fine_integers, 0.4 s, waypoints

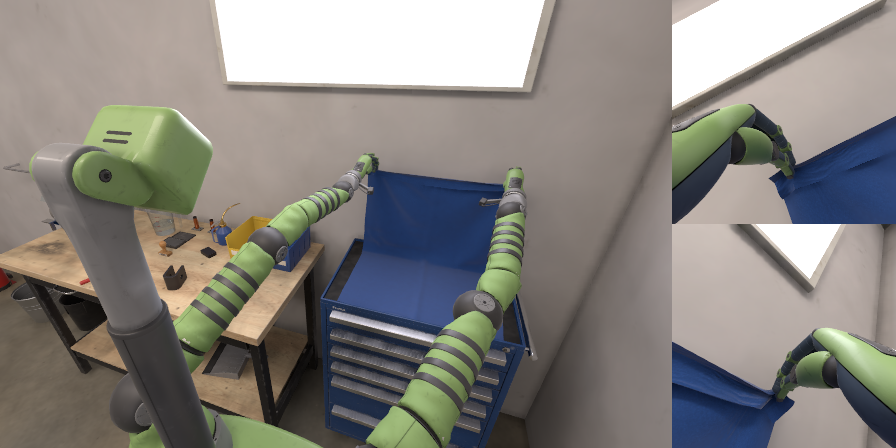R 1020 -502 1355, 91 -15 -39, 38 -7 92, 0, tips 11 37 145, 21 42 142, 5 49 144. L 1017 -6 1358, 91 -15 -38, -38 6 -92, 0, tips 13 -35 146, 23 -46 142, 6 -50 144. Camera -174 -262 1761, 83 29 -48, 33 -94 -1
101985,-50244,135533,15931,13455,8950,0,1065,3743,14528,2092,4216,14207,525,4859,14425,101691,-579,135772,-13873,16390,-10934,0,1288,-3490,14592,2254,-4564,14197,625,-4972,14355

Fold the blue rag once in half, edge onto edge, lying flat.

101639,-50470,129134,16437,13867,8594,0,1687,6867,13947,1848,2906,13483,517,3621,13865,101462,-634,129134,-14412,16843,-10348,0,1711,-6540,14096,1932,-3232,13569,560,-3993,13896
